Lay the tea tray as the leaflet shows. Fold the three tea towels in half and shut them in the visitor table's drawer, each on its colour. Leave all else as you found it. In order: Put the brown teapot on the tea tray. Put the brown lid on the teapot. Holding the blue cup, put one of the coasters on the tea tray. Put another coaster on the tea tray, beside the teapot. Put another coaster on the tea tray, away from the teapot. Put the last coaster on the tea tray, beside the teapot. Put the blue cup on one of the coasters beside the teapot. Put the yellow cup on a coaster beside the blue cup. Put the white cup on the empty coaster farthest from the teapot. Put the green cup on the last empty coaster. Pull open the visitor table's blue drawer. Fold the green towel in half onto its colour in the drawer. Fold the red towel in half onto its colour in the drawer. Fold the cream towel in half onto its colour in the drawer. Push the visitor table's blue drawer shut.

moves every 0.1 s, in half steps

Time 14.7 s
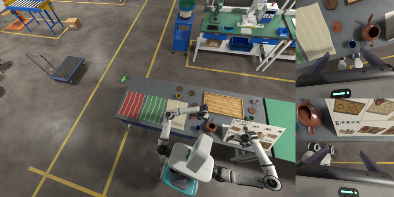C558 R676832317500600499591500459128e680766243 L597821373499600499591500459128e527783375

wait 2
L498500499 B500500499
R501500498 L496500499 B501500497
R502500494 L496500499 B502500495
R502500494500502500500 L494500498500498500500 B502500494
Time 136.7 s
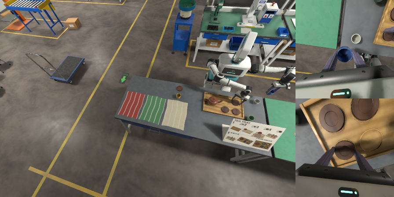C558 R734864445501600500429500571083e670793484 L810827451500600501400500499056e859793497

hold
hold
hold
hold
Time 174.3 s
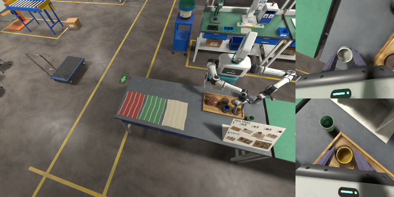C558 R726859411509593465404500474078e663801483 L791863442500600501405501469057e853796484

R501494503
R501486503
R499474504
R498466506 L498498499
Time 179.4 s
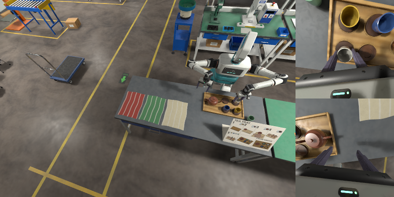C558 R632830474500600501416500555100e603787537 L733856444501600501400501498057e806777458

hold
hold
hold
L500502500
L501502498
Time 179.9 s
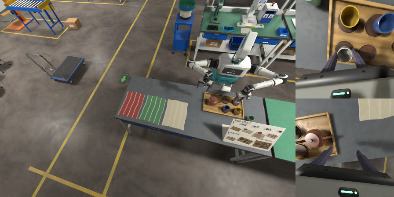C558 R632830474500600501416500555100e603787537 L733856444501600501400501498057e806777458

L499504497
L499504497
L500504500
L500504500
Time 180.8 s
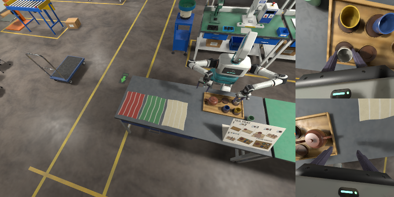C558 R632830474500600501416500555100e603787537 L733857443501600501400501498057e806778458

hold
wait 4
L501500503
L503500503
L504500501
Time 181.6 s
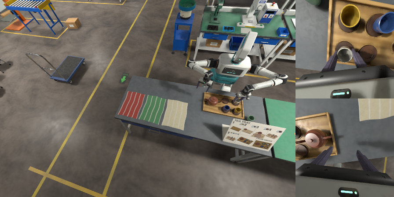C558 R632830474500600501416500555100e603787537 L734857444501600501400501498057e806778458

L502502501
L502504501
L500506500
L500506500
L498506499
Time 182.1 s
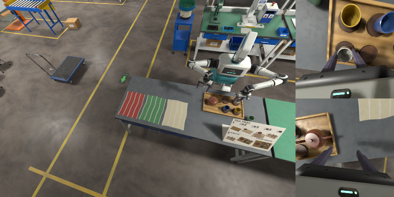C558 R632830474500600501416500555100e603787537 L734858444501600501400501498057e806778458

L500500500
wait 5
L500500500500500500519
hold
hold
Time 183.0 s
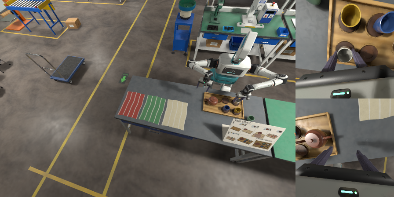C558 R632830474500600501416500555100e603787537 L734858444501600501400501498057e806778458

hold
hold
hold
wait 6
L500494500
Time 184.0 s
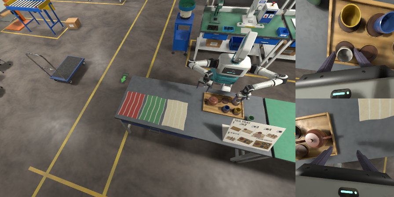C558 R632830474500600501416500555100e603787537 L734858444501600501400501498076e806778458

L500486500
L500474500
L500466500
L498458499
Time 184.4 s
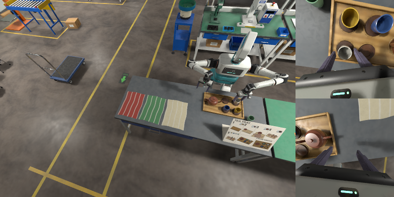C558 R632830474500600501416500555100e603787537 L734851444501600501400501498076e807776459

L498456495
L502460490
L509466484500500500504
L516478465500502500500
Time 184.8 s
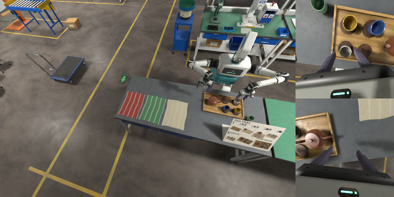C558 R632830474500600501416500555100e603787537 L735843441501600501400501499076e807774460

L521488448500502500503e506504500
L526496435e505506498
L529498428500502500500
L528502425
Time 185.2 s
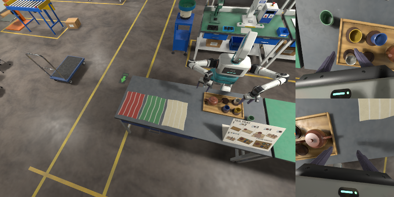C558 R632830474500600501416500555100e603787537 L741842426500600502400500500079e808776459

L528506425498502499503
L528506425498502499500
L527506422498502499504
L529504423
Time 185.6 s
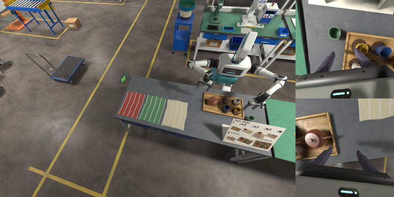C558 R632830474500600501416500555100e603787537 L747843409500600502400500502083e805780456

L528502425497502501500
L524504434
L519510447498502499500
L516520461498502499504
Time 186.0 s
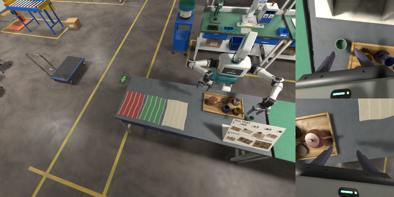C558 R632830474500600501416500555100e603787537 L752845396500600502400500503086e800784454

L513528473
L510528480498500499497
L506528485
L504520489
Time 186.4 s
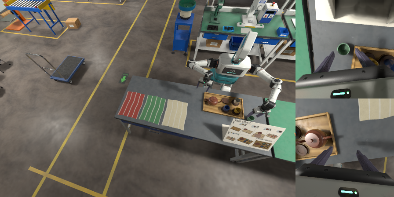C558 R632830474500600501416500555100e603787537 L754851392500600501400500504087e798788452

L503512493
L501506496
L501502498
hold
hold
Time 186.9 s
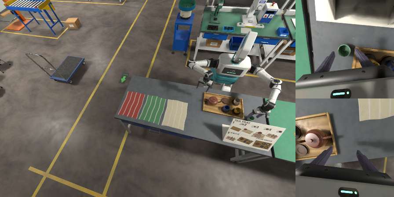C558 R632830474500600501416500555100e603787537 L755852391500600501400500504084e798789452

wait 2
L501502498
L501508496500500500490
L501516496
L501522496e498504499
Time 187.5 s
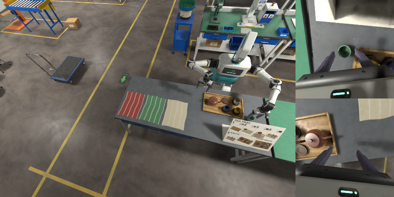C558 R632830474500600501416500555100e603787537 L755854390500600501400500503084e798790452

L501528498e499506497
L499528497e501512496
L500528500e505510498
L500524500
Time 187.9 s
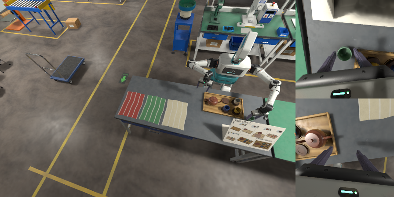C558 R632830473500600501416500555100e603787537 L755861390500600501400500504074e798792451

L500518500
L500512500
L500506500
hold
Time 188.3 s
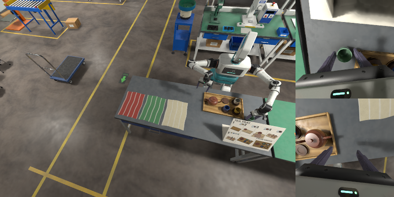C558 R632830474500600501416500555100e603787537 L755863390500600501400500504074e799793451

hold
L500500500500500500466
hold
hold
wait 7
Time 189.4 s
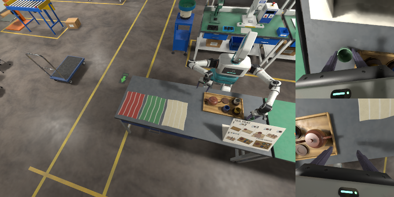C558 R632830474500600501416500555100e603787537 L755863390500600501400500503057e799793451

L501492498
L501482498
L500468500
L500458500
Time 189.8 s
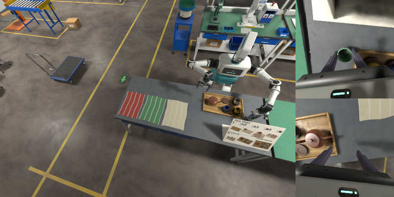C558 R632830474500600501416500555100e603787537 L755858390500600501400500504057e798791451

L499452502
L499450504
L497450503
L495450502
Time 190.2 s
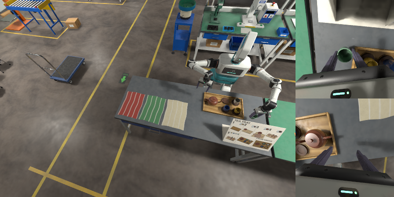C558 R632830474500600501416500555100e603787537 L755847390500600501400500504057e797787452

L487456512
L477460525
L469470539
L463480550
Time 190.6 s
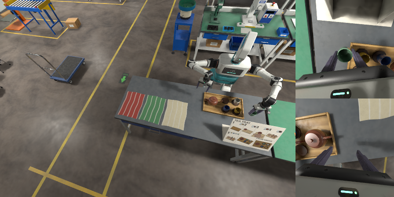C558 R632830474500600501416500555100e603787537 L749839397500600501400500503057e796783454

L455490558
L452494561502502501500e506480511
L451498562
L450498562502502501500
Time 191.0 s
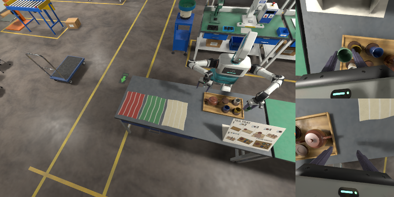C558 R632830474500600501416500555100e603787537 L738838410500600501400500504057e797778456

L448498561
L447496563502502501500
L449498568
L448498570500502500500e484482509
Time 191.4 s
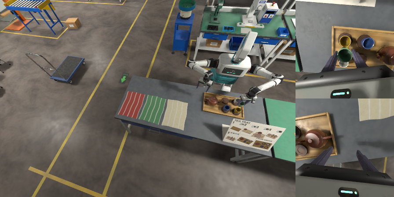C558 R632830473500600501416500555100e603787537 L727838425500600501400500506057e795776457

L450498566e479480509
L453498563502502501500e475484507
L453498563
L457498560502502501500
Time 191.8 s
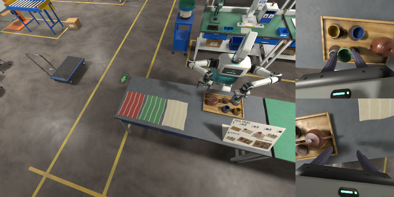C558 R632830473500600501416500555100e603787537 L716837439500600501400500507057e789772459

L457504558500502500500
L460512553
L468520541
L479528530
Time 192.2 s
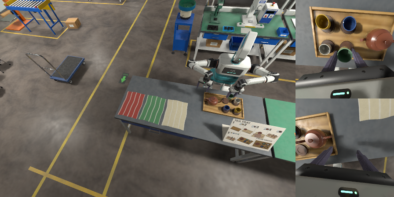C558 R632830474500600501416500555100e603787537 L708840450501600501400501508057e783771460

L486532518
L492534510
L495534502e497508497
L499534502
